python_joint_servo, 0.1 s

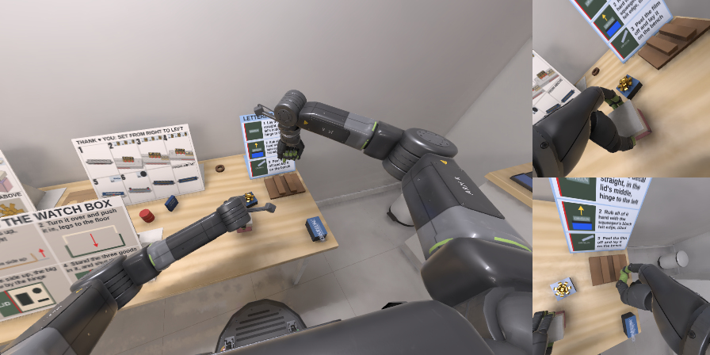R joints 82 33 -79 85 -109 96 -91, 519 -164 216, -33 27 -91, 70 -58 -42, 0, tips 33 78 95, 29 110 121, 5 41 64, -10 38 59, -22 37 55. L joints 42 17 -70 104 10 -89 70, 431 3 61, 0 1 -100, -100 1 0, 61, tips 16 -7 124, 23 -83 125, 6 -83 125, -10 -43 56, -22 -42 51. Torso joints 383. Base. Camera 71 -17 655, 67 -13 -73, -20 -98 0
right.servo_j([1.432, 0.584, -1.375, 1.487, -1.909, 1.679, -1.584])
right.gripper.move(0.000)
right.move_thumb(0.033, 0.078, 0.095)
right.move_index(0.029, 0.110, 0.121)
right.move_middle(0.005, 0.041, 0.064)
right.move_ring(-0.010, 0.038, 0.059)
right.move_little(-0.022, 0.037, 0.055)
left.servo_j([0.726, 0.298, -1.217, 1.817, 0.171, -1.560, 1.213])
left.gripper.move(0.061)
left.move_thumb(0.016, -0.007, 0.124)
left.move_index(0.023, -0.083, 0.125)
left.move_middle(0.006, -0.083, 0.125)
left.move_ring(-0.010, -0.043, 0.056)
left.move_little(-0.022, -0.042, 0.051)
torso.move(0.383)
base.move(0.000, 0.000, 0.000)

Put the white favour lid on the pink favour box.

right.servo_j([1.432, 0.583, -1.375, 1.486, -1.909, 1.679, -1.585])
right.move_thumb(0.033, 0.079, 0.095)
right.move_ring(-0.010, 0.038, 0.058)
right.move_little(-0.022, 0.037, 0.054)
left.servo_j([0.724, 0.299, -1.218, 1.814, 0.168, -1.557, 1.214])
left.gripper.move(0.047)
left.move_thumb(0.016, -0.009, 0.124)
left.move_ring(-0.010, -0.043, 0.055)
